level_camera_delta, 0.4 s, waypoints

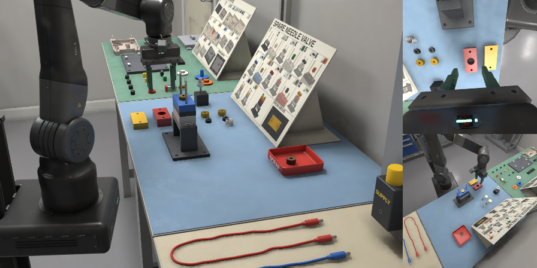R -124 483 1422, 0 100 -1, -97 0 -24, 56. Base. Camera 598, -1 41 91, 100 1 0

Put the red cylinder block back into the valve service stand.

R497598503501500500500 B500500500
